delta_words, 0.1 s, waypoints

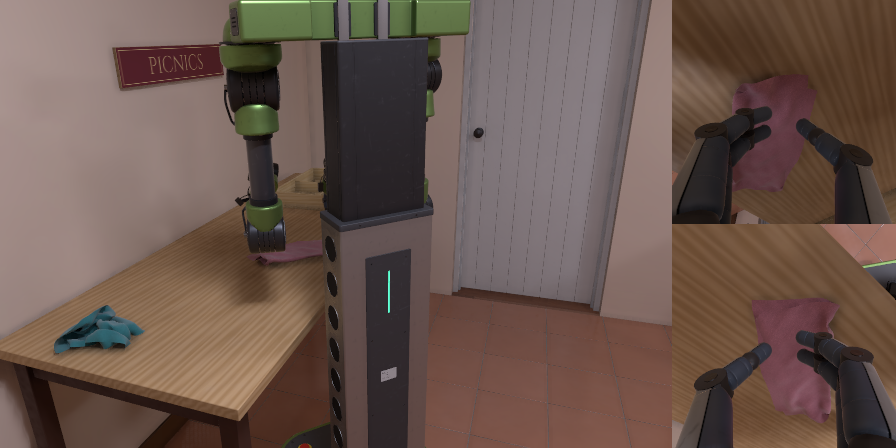R -42 605 1764, -4 99 9, 35 10 -93, 27, tips 0 -22 145, 12 21 146, -12 21 147. L -285 604 1658, -4 99 9, -50 -10 86, 26, tips 0 22 146, 12 -21 147, -12 -21 147. Base. Camera 726, -1 34 94, 100 3 0

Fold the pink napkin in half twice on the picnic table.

R left 10 down 18 away 19 tipnear 9 tipright 4 open 1t500500500i500501501m500500500 L right 5 down 17 away 37 tipnear 9 cw 1 tipright 4 open 1t500501500i500499500m500500500 B500500500
